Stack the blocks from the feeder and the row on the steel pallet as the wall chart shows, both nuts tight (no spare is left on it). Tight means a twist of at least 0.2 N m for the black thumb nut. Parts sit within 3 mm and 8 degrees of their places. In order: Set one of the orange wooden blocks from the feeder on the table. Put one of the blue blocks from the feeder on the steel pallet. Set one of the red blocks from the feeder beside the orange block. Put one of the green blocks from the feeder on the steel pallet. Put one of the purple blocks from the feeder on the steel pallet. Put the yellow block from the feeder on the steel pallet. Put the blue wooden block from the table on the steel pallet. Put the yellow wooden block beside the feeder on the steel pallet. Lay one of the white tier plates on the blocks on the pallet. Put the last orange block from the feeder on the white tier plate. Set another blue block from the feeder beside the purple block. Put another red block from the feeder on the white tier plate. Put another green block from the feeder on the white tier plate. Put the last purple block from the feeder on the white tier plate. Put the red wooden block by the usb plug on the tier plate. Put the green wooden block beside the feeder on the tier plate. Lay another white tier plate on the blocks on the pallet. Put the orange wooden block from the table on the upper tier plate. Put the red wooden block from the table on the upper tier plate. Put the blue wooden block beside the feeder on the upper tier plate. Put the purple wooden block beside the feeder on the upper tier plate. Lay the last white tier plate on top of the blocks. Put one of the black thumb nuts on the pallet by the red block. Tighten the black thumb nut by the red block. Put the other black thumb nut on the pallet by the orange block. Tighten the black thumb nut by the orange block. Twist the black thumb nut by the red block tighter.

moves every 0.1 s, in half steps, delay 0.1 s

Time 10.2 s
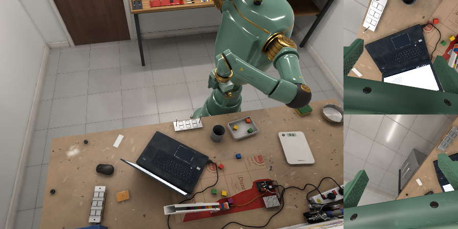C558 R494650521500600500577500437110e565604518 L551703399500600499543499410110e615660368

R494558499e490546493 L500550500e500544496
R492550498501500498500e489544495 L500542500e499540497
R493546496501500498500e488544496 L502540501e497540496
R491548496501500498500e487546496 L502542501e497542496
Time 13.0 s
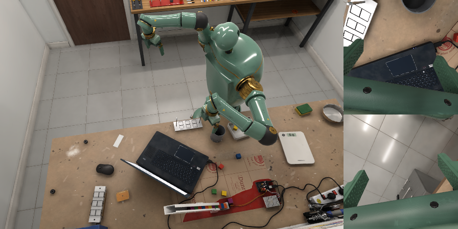C558 R474735512519598510577492436110e537676505 L551768399501600499543499410110e610725359

R484562492503500495500e470552488 L501540503e493544492
R481564493503500495500e471554486 L502542501e493546492
R484560492503500495500e471552486 L502540501e495544493
R486554493503500495500e474548489 L502536501e495542493
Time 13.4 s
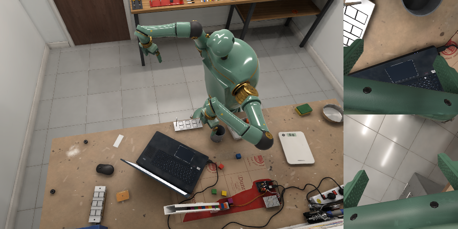C558 R471748510523597511576489436110e531687502 L551777399501600499543499410110e608735358

R489544495502500496500e481542493 L502528501e495538493
R492534498e485536495 L502520501e494532495
R494522499501500498500 L502512501e496520494
R498510499 L502506501499500502500
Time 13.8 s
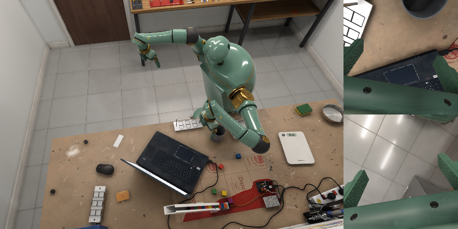C558 R468757509525596512576488436110e526696500 L551783399501600500543499410110e607743356

L504502502
hold
hold
hold
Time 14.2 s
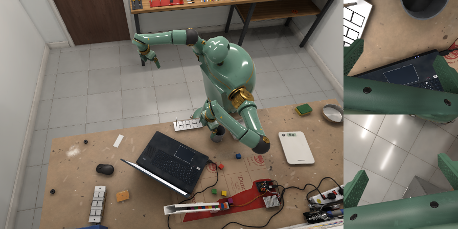C558 R468758509526596513576488436110e526697500 L551783399500600499543499410110e607743356

L499500497500500500460
L497500479498502504460
L493504452496504507460
L489506423495504511475
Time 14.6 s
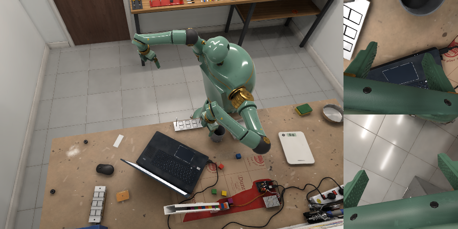C558 R468758509526596513576488436110e526697500 L551784396498600498542499409061e608744356

L484506405494506513500
L484506396492508516500
L487506395491508518500
L491506393491508518500
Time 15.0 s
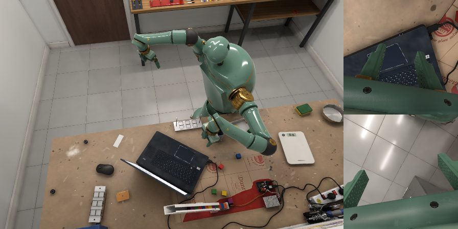C558 R468758509526596513576488436110e526697500 L548785376488599495537499407046e619750357

L496506391494508517500
L505506391494506517500
L511506392493506519500
L518506395491508518500
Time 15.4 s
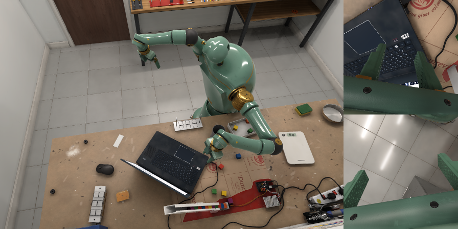C558 R468758509526596513576488436110e526697500 L547787353476597492533500405046e629754359

L526506397491508518500
L536504400493508519500
L545504400495506520500e540514518
L554504404493506519500e539516517
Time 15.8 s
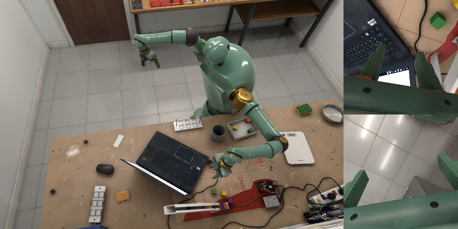C558 R468758509526596513576488436110e526697500 L554788332464593490527500404046e638756363

L561506408493508519500e536518518
L569506416496508518500e531514518
L571510424496506518500e526514515
L569514425496506518500e517512511
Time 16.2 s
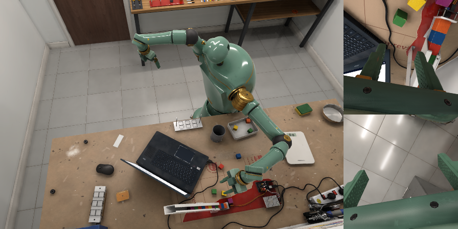C558 R468758509526596513576488436110e526697500 L567790313451587490521500402046e644759366

L561520426496506518500
L540526437496506516500
L520532450496504512500
L499532470497502505500
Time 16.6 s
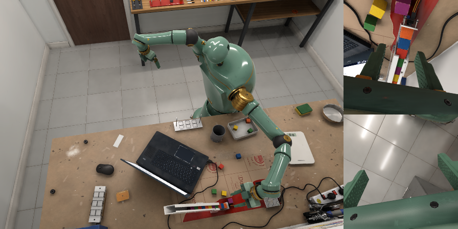C558 R468758509526596513576488436110e526697500 L578795299441580490516500401046e646761367

L487528487
L487516496
hold
L500498500499500502500
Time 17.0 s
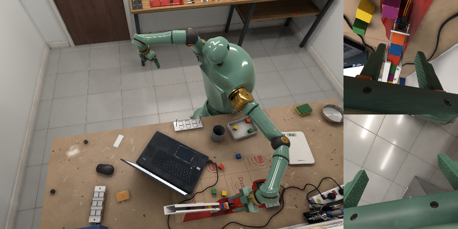C558 R468758509526596513576488436110e526697500 L576800296440579490516500401046e643760365

hold
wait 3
L501498503
hold
hold
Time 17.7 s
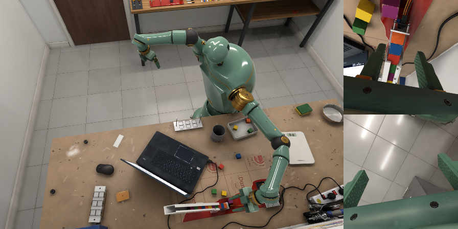C558 R468758509526596513576488436110e526697500 L576800296439579490516499401046e643761365

hold
L493516505
L484532510
L481534506
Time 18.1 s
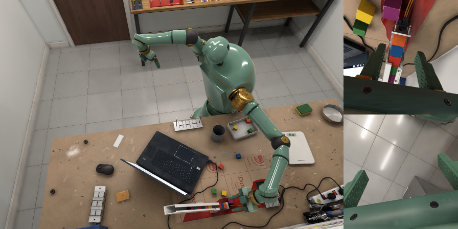C558 R468758509526596513576488436110e526697500 L575802297439579490516499401046e643761365

L484524501
L491512500
hold
hold
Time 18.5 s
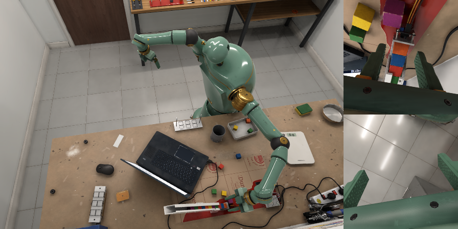C558 R468758509526596513576488436110e526697500 L572807297439579490516499401046e642761365

hold
L489510499
L480524499
L480526499
L487520498
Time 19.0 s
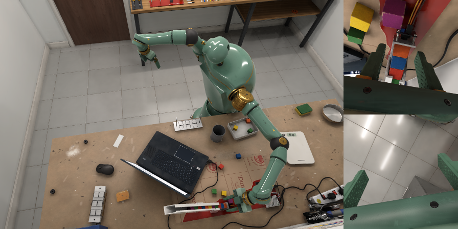C558 R468758509526596513576488436110e526697500 L570809297439579490515500401046e640760364

L494510499
hold
hold
L500498500500500500460
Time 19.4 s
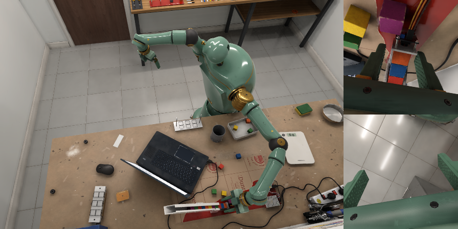C558 R468758509526596513576488436110e526697500 L568812296439579490515499401046e639760363

L500498500500500500460
L501498503500500500460
L501500503500500500490
L502500501500500500490
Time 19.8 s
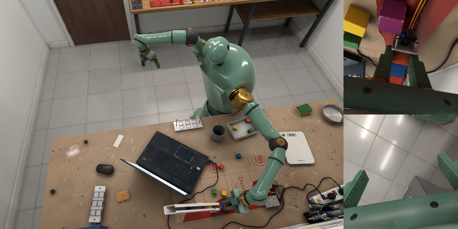C558 R468758509526596513576488436110e526697500 L568812296439579490516500401024e639760363

L502500501500500500490
hold
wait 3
L504492502501500494500
L508484502503500486500
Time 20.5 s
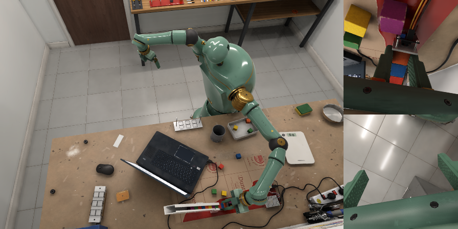C558 R468758509526596513576488436110e526697500 L568812297439579490516500401024e639760363

L506484501505502462500
L503488499509502442500
L500492500510500429500
L500492500510500427500e383466471
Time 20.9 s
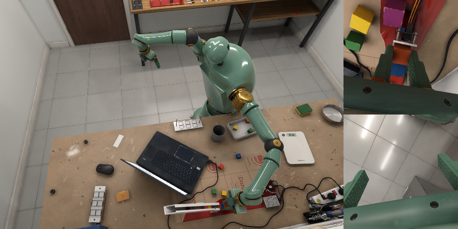C558 R468758509526596513576488436110e526697500 L569809297467594495515500401024e631758360

L501494498508500426500
L504492497507500432500
L510482503506500456500
L522466504
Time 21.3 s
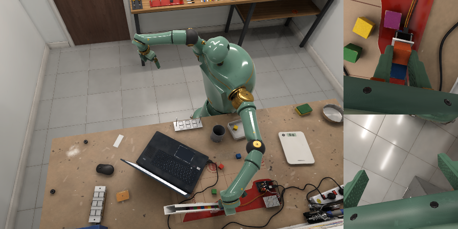C558 R468758509526596513576488436110e526697499 L570808296516599502515499401024e604752355

L535456506497500510500
L534458508497500521500
L520476505498500517500
L505492503
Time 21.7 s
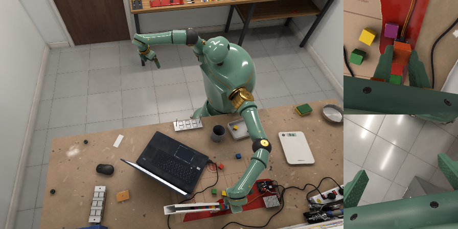C558 R468758509526596513576488436110e526697500 L576800298509600500515499401024e612750356

hold
hold
L502498501
hold
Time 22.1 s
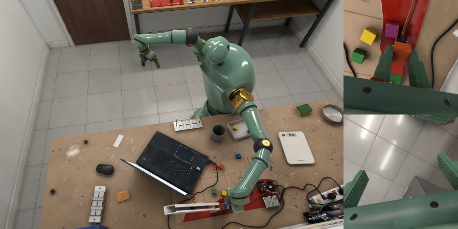C558 R468758509526596513576488436110e525697500 L576800298508600500515499401024e614750356

L502498501
L503498499
hold
hold
hold
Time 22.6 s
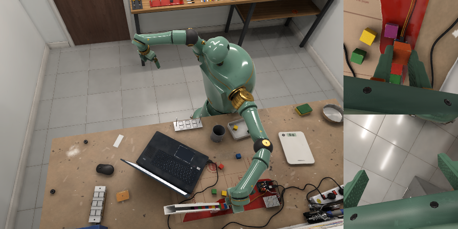C558 R468758509526596513576488436110e526697500 L576799297508600500515499401024e614750356

L505480509
L510466521
L519472543500500504500
L529490563
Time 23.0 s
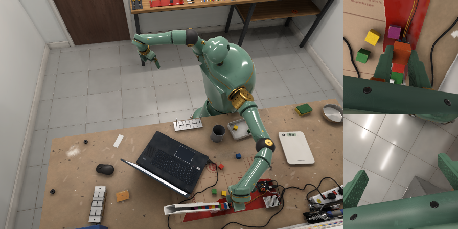C558 R468758509526596513576488436110e526697500 L577795300508600500515499401024e616750356

L534508579500500504500
L533522590502498505500
L535534591502498505500
L535540587502500505500e574552541
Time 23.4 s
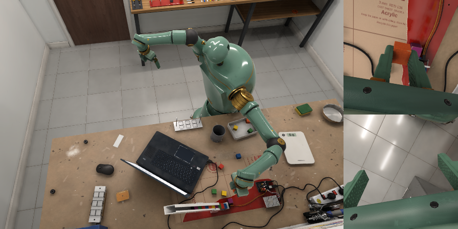C558 R468758509526596513576488436110e525697500 L584798317504600498516498401024e635758361

L534552579502500505500e563552540
L529562568504500506500e552546539
L521562544e536536531
L510554521e521530521
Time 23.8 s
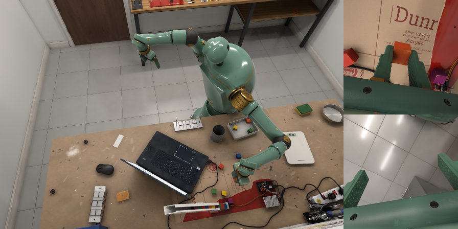C558 R468758509526596513576488436110e526698500 L590809332501600499516499401024e649768370

L503540508
L501528503
hold
hold
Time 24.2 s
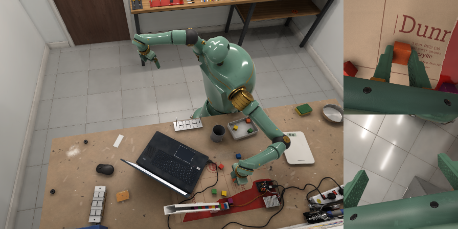C558 R468758509526596513576488436110e525697500 L591817334500600500516499401024e651772372

hold
L500500500500500500514
L500500500500500500512
hold
hold
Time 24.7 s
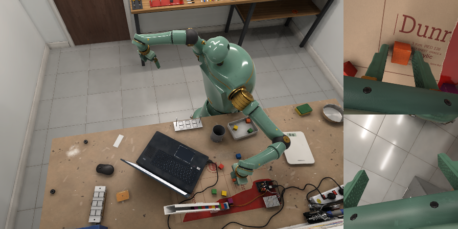C558 R468758509526596513576488436110e526697500 L591817334500600499516499401038e651772372

L502486501
L503466499
L498446490498500508500
L494432472496500522500e498502499
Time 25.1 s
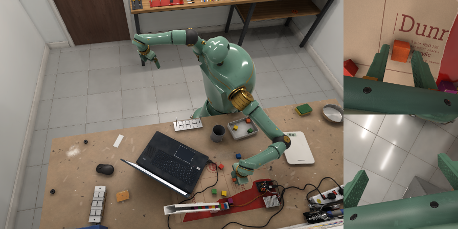C558 R468758509526596513576488436110e526697500 L591814333500600499516499401036e651771372

L487434449494500535500e496516500
L482444424495500542500e489512495
L477456406493500546510e486496488
L476468399492500547500e485484486
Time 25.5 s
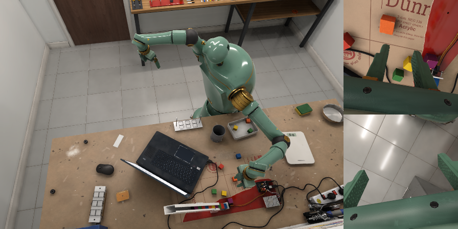C558 R468758509526596513576488436110e526697500 L588801323478597496516500401036e650772372

L471482401493500546500e481480484
L463498412492500543500e478484482
L458518432492500534500e480486486
L454534457493500523500e485488490
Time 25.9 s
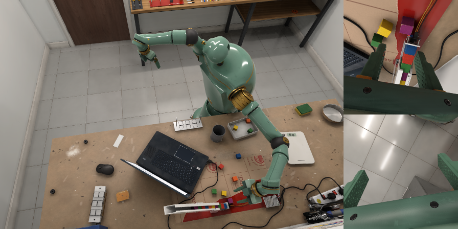C558 R468758509526596513576488436110e526697500 L582797303448585493515501401046e645768368

L459540480494498513500
L469536491
L479524497
L491512500
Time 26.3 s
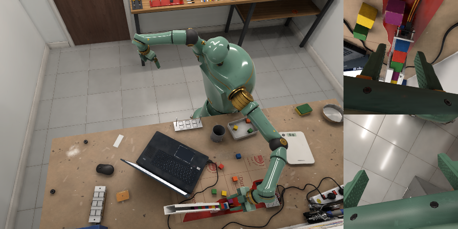C558 R468758509526596513576488436110e526697500 L574805297439579490515500401046e642766365

hold
hold
hold
hold
L490510497
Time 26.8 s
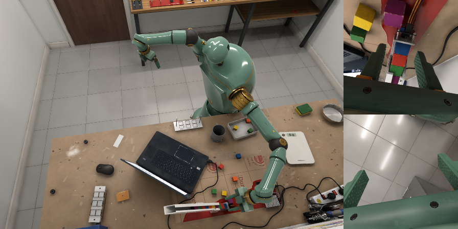C558 R468758509526596513576488436110e526697500 L572806297439579490516499401046e642766365

L480522495
L479526494
L485522495
L493510496
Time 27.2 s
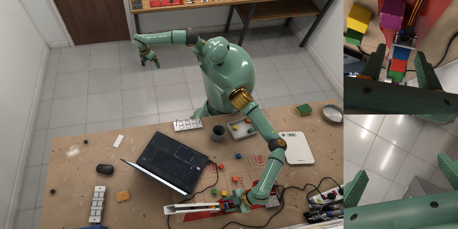C558 R468758509526596513576488436110e526697500 L569810296439579490515499401046e639764364

hold
hold
L499498502500500500460
L499500502500500500460
